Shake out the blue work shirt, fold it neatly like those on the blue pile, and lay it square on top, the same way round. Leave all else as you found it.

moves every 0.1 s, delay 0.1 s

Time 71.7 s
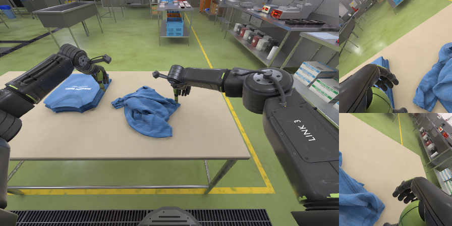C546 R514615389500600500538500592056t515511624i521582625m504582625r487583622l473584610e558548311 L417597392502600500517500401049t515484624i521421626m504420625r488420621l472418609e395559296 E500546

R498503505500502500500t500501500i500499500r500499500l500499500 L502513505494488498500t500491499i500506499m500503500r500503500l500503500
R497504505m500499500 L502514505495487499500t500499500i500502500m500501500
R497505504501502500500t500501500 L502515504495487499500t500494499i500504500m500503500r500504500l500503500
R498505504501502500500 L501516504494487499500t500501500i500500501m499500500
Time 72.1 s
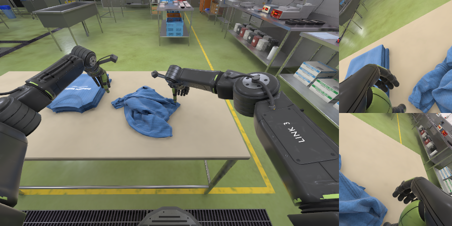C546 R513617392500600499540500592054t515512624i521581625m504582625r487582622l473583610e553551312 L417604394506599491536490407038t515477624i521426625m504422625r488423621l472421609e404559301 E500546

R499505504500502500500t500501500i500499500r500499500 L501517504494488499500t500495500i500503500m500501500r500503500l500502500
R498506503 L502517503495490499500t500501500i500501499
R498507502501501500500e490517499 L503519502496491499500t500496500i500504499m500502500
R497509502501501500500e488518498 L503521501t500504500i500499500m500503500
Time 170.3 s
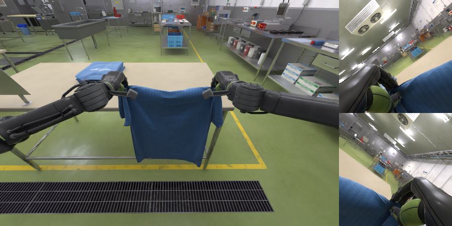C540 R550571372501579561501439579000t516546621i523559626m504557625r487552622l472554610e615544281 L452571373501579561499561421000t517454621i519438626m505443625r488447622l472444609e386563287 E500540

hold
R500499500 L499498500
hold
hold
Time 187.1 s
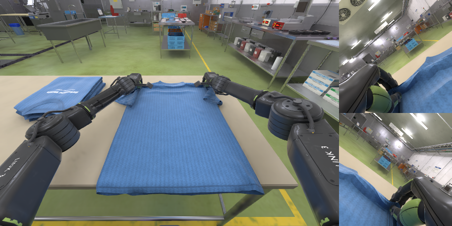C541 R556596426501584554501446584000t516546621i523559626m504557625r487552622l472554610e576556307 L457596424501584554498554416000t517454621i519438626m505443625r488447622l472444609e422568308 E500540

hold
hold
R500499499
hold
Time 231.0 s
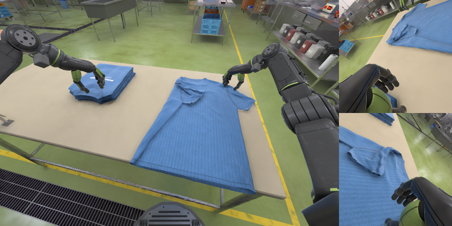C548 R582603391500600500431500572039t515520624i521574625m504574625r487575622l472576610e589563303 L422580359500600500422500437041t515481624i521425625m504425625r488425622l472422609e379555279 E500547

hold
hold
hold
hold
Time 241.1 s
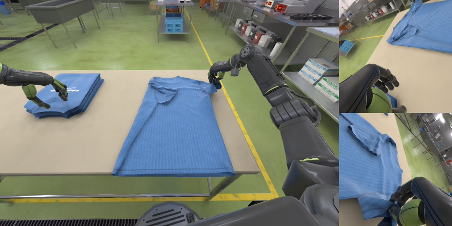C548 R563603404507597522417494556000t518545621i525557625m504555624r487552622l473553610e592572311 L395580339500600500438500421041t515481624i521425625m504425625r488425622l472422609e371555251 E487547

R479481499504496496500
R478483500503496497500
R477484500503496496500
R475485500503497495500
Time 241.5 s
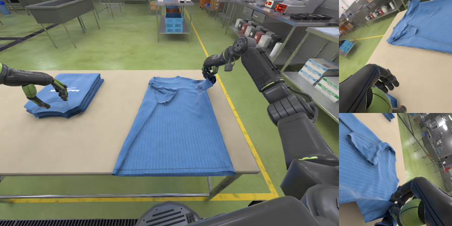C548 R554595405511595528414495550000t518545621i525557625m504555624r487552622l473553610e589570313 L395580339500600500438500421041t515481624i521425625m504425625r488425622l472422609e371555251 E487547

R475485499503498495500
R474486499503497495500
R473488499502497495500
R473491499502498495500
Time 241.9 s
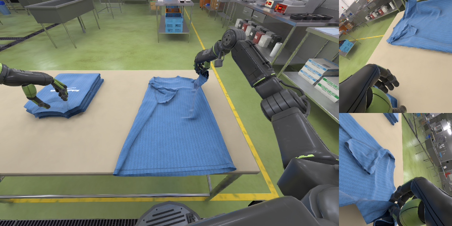C548 R542589406517593533411500546000t518545621i525557625m504555624r487552622l473553610e584568316 L395580338500600500438500421041t515481624i521425625m504425625r488425622l472422609e371555251 E487547

R473494499503498495500
R473497500502499495500r500499500
R473501500501499495500
R473505499500499495500
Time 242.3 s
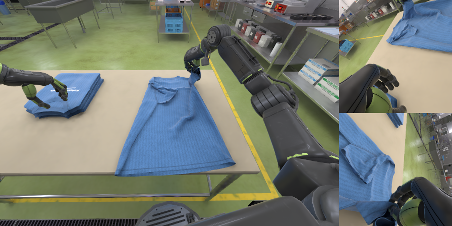C548 R531586406524590536410506544000t518545621i525557625m504555624r487551622l473553610e576565320 L395580338500600500438500421041t515481624i521425625m504425625r488425622l472422609e371555251 E487547

R473509499500500495500
R474512500500500495500
R475513500500500495500e478498504
R476513499500500496500e479499503
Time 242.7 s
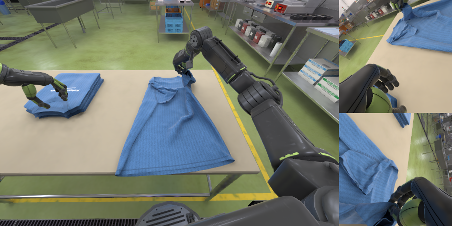C548 R519590406530588536411513543000t518545621i525557625m504555624r487551622l473553610e567565322 L395580338500600500438500421041t515481624i521425625m504425625r488425622l472422609e371555251 E487547

R477514499501500496500e478501503
R479516499501500496500
R481517499502499497500
R482519499502498497500
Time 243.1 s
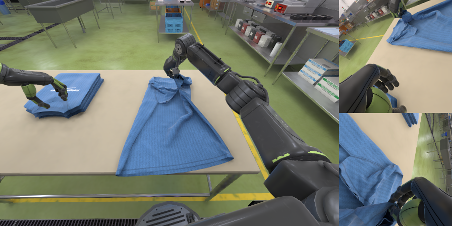C548 R508597407536586536412519544000t518545621i525557625m504555624r487551622l473553610e558565323 L395580338500600500438500421041t515481624i521425625m504425625r488425622l472422609e371555251 E487547

R483520499502498497500
R484522500502499498500
R486523500502499498500
R489518499502499498500
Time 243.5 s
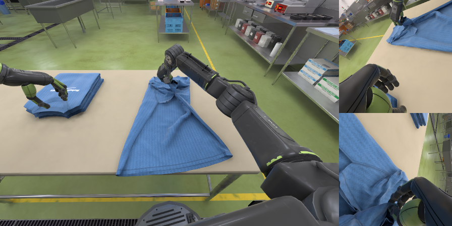C548 R500606407539583539412522542000t518545621i525557625m504555624r487551622l473553610e551569323 L395580338500600500438500421041t515481624i521425625m504425625r488425622l472422609e371555251 E487547

R493513499501499498500
R497507499
hold
hold
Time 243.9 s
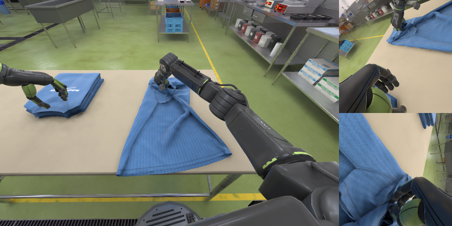C548 R497613407541582540412524541000t518545621i525557625m504555624r487551622l473553610e547571322 L395580338500600500438500421041t515481624i521425625m504425625r488425622l472422609e371555251 E487547

hold
hold
hold
R503499499
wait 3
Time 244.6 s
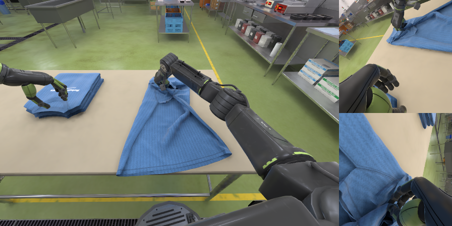C548 R497613407541582541412524541000t518545621i525557625m504555624r487551622l473553610e547571322 L395580338500600500438500421041t515481624i521425625m504425625r488425622l472422609e371555251 E487547

R500501498
R500504498500501499500
R500507497500502497500
R499508496499502496500
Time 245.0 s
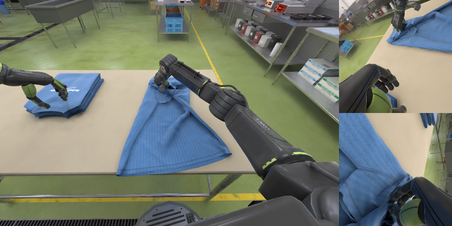C548 R497614407543581540413525542000t518545621i525557625m504555624r487551622l473553610e547571322 L395580338500600500438500421041t515481624i521425625m504425625r488425622l472422609e371555251 E487547

R499508496499502497500
R500505497500502498500
R501502498
R501500498
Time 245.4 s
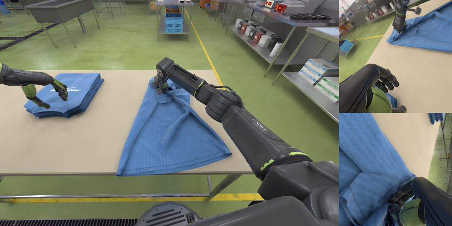C548 R496618406547580538415529544000t518545621i525557625m504555624r487551622l473553610e544572322 L395580338500600500438500421041t515481624i521425625m504425625r488425622l472422609e371555251 E487547

hold
hold
R501498499i495482493
R501497499t500516493i496486495m500496498r500502500l500502500
R501496499t499502499i497495498m500501500r500506500l500505500
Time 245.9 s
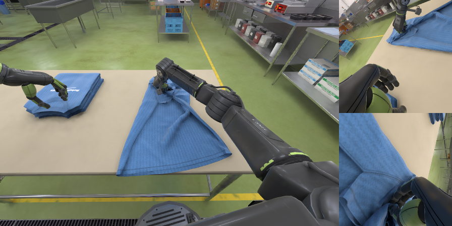C548 R496618406547580538415529544000t517545621i523557626m504554624r487551622l473553610e544572322 L395580338500600500438500421041t515481624i521425625m504425625r488425622l472422609e371555251 E487547

R501496499t499488502i498504499m500507501r500507499l499510500
R501496499t498486503i498505499m500508501r500508500l500506499
Rt499485503i499506500m500507501r500508500l501506499
R501497499i500505500m500505500r500508501l500506500
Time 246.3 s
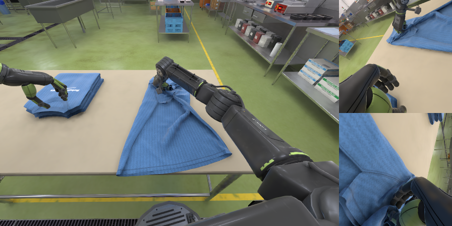C548 R496617406547580538415529544012t515534624i521561625m504561625r487559621l472561609e544572322 L395580338500600500438500421041t515481624i521425625m504425625r488425622l472422609e371555251 E487547

R501496499t500494500i500505500m500505500r500507500l500508500
R501496499r500505500
R502496499t500496499i500505500m500504500r500505500l500505500
R502496499t500496500m500503500l500504500
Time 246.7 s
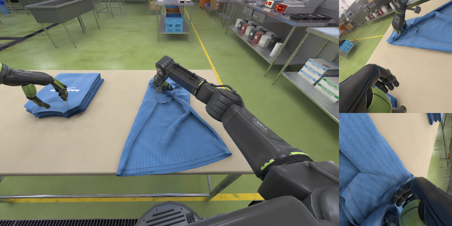C548 R496616406547580538415529544025t515527624i521567625m504567625r487567621l473569609e544571322 L395580338500600500438500421041t515481624i521425625m504425625r488425622l472422609e371555251 E487547

Rt500497500
R501498499r500501500l500501500
hold
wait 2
R502489498t500499500i500501500m500502500r500501500l500501500
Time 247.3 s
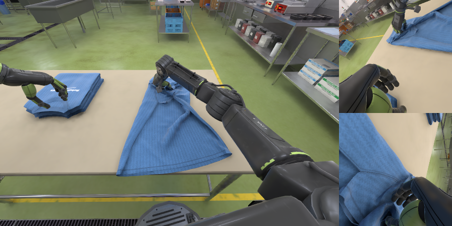C548 R496615406547580538415529544031t515524624i521570625m504570625r487570622l472572609e544571322 L395580338500600500438500421041t515481624i521425625m504425625r488425622l472422609e371555251 E487547

R503477497t500497500i500503500m500504500r500503500l500503500
R506468496m500503500
R509465495499500502500t500497500i500503500m500502500r500503500l500503500
R515466493497500506500
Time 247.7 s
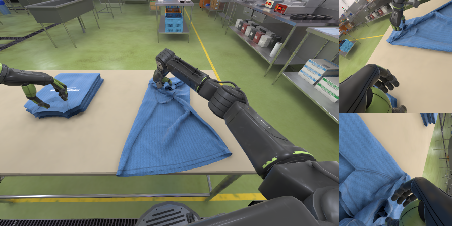C548 R497607405547580538415529544036t515522624i521572625m504573625r487573622l472575609e546568323 L395580338500600500438500421041t515481624i521425625m504425625r488425622l472422609e371555251 E487547

R522470491495501509500m500501500e528491501
R530474488494501510500
R536476486494500511500m500501500l500501500
R541479484494500511500
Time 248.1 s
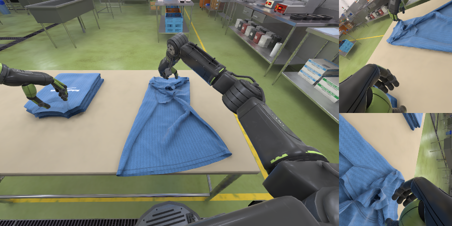C548 R506594401538587533413521544039t515520624i521574625m504574625r487574622l472576609e558565323 L395580338500600500438500421041t515481624i521425625m504425625r488425622l472422609e371555251 E487547

R545480483494501511500t500499500i500501500m500501500r500501500
R546483482494501512500
R546487481494501511500l500501500
R546491481493501511500
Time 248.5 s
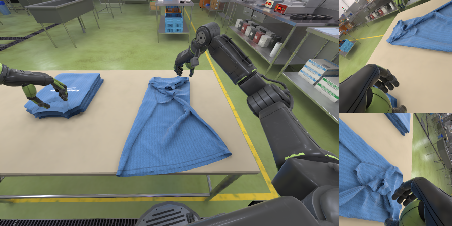C548 R523585393522594526410509543040t515519624i521574625m504575625r487575622l472577609e577567319 L395580338500600500438500421041t515481624i521425625m504425625r488425622l472422609e371555251 E487547

R543494481494501510500
R541498481494501507500
R539500481494502504500
R537500481495502502500
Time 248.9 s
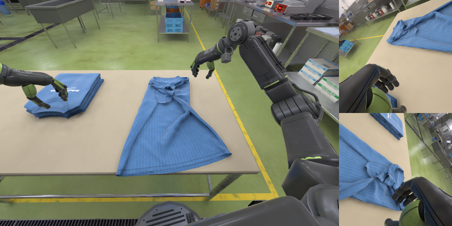C548 R541583385509598518410500544040t515519624i521575625m504575625r487575622l472578609e593569311 L395580339500600500438500421041t515481624i521425625m504425625r488425622l472422609e371555251 E487547

R537499479495502502500e528496480
R537499479495502502500e527495479
R537499478495502502500e524498478
R537499477496502503500
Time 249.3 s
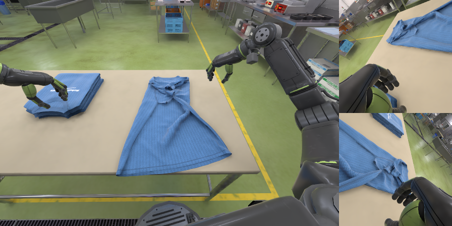C548 R558583376506599511412500547040t515519624i521575625m504575625r487575622l472578609e605568302 L395580339500600500438500421041t515481624i521425625m504425625r488425622l472422609e371555251 E487547

R537499477495502502500
R537499476495502502500
R535499477496502502500
R529499480496502502500
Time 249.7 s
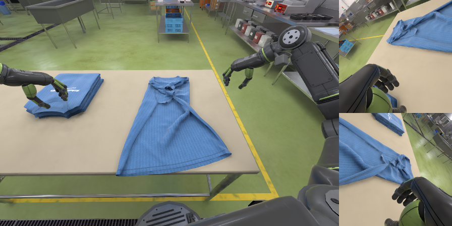C547 R573583365502600504413500549040t515519624i521575625m504575625r487575622l472578609e615567290 L395580339500600500438500421041t515481624i521425625m504425625r488425622l472422609e370555251 E487547

R521499485
R510499492
R502499498499500500500
hold
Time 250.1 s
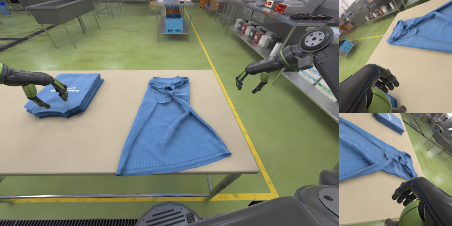C547 R583583359500600501414500551040t515519624i521575625m504575625r487575622l472578609e620564283 L395580339500600500438500421041t515481624i521425625m504425625r488425622l472422609e370555252 E487547

hold
R500499498
hold
R496499502500501500500
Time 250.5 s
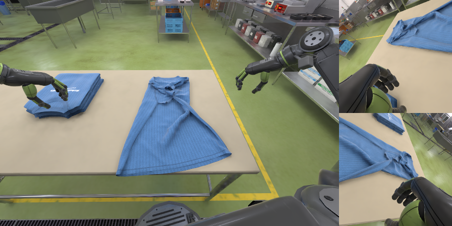C547 R583583359500600500414500551040t515519624i521575625m504575625r487575622l472578609e620564283 L395580339500600500438500421041t515481624i521425625m504425625r488425622l472422609e370555252 E487547

R489499508500503500500
R480500516500505500500i500499500m500499500r500499500l500499500
R472500522500506500500
R467501525500507500500t501503500l500498500
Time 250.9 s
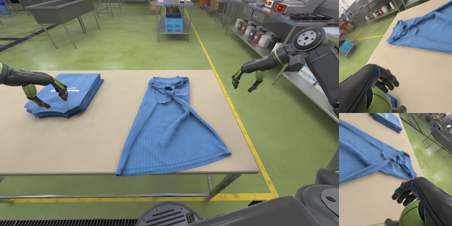C547 R578583363500600500416500554040t515519624i521574625m504575625r487575622l472578609e617566288 L395580339500600500438500421041t515481624i521425625m504425625r488425622l472422609e370555252 E487547

R467502525501507500500t501508499i500498500m500498500
R467504524501508500500t501502500i500500501m500499500r500499500
R468505523501508500500t500505500i500497500m500498500
R469505522501507500500t500500501i500499500m500499500r500498500l500499500
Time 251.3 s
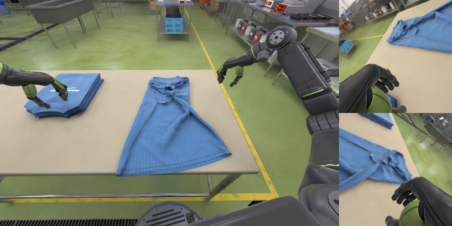C548 R564585375500600499423500563034t515524624i521573625m504573625r487574622l472576609e608569299 L395580339500600500438500421041t515481624i521425625m504425625r488425622l472422609e371555251 E487547

R470506521501507500500t500498501
R471507520501508500500t500497500m500499500l500498500
R472508520501508500500
R472509519500508500500t499500500i500499500m500499500r500499500l500498500
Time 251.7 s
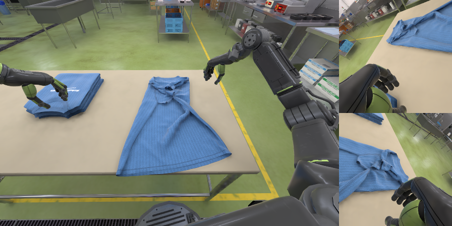C548 R551588385500600500430500572034t515523625i521572625m504572625r487572622l472575609e598571307 L395580339500600500438500421041t515481624i521425625m504425625r488425622l472422609e371555251 E487547

R472510518500508500500t500501500
R473510517501507500500t500503500r500498500
R474511516501507500500t501507499i500497500m500498500e479499511
R474513515501508500500t500502500i500499500m500499500l500499500
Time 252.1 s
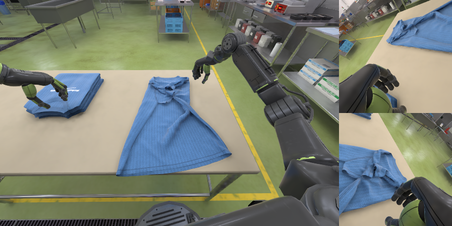C548 R539593393500600499439500579033t515523624i521571625m504571625r487571622l472573609e587572314 L395580339500600500438500421041t515481624i521425625m504425625r488425622l472422609e371555251 E487547

R473516516501509500500t500506499i500497500m500498500
R473521516501509500500t499497500i500499500m500499500
R474526514501509500500i501500500
R480530510500508500500i500501500
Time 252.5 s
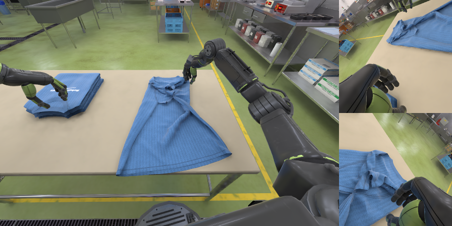C548 R527601401500600500450500587025t515528624i521568625m504569625r487570622l472572609e576572318 L395580338500600500438500421041t515481624i521425625m504425625r488425622l472422609e371555251 E487547

R487532505500506500500
R494530502501504500500
R498524500
R500516499
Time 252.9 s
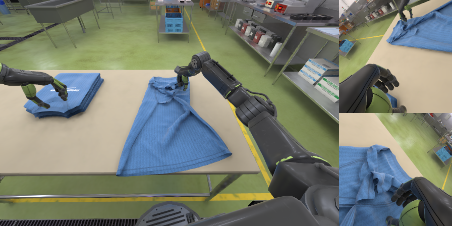C548 R520614404500600500459500591030t515524624i521569625m504569625r487570622l472572609e569577319 L395580338500600500438500421041t515481624i521425625m504425625r488425622l472422609e371555251 E487547

hold
hold
hold
R497499499m500501500
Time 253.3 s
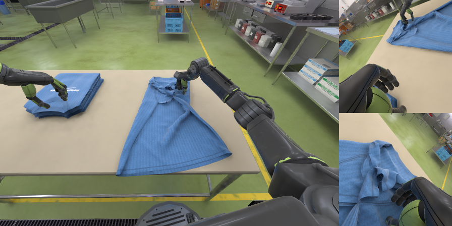C548 R520619404500600500459500591030t515524624i521569625m504569625r487570622l472572609e569579318 L395580338500600500438500421041t515481624i521425625m504425625r488425622l472422609e371555251 E487547

R491499499500500499500t500499500i500502500m500502500r500501500l500501500
R485499500501499499500
R482498500501499499500t500498500i500502500m500502500r500502500l500502500
R481499499501499498500
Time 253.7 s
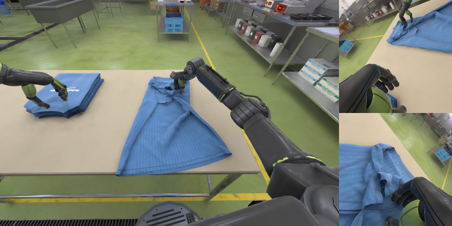C548 R515619405501600501458500591032t514524624i521571625m504571625r487571622l472573609e566579319 L395580338500600500438500421041t515481624i521425625m504425625r488425622l472422609e371555251 E487547

R481499499501499498500t501497500i500502500m500502500r500502500l500503500
R481498499501499499500m500502500r500502500
R480498499501499499500t500497500i500503500m500503500r500503500l501503500
R481499499501499499500
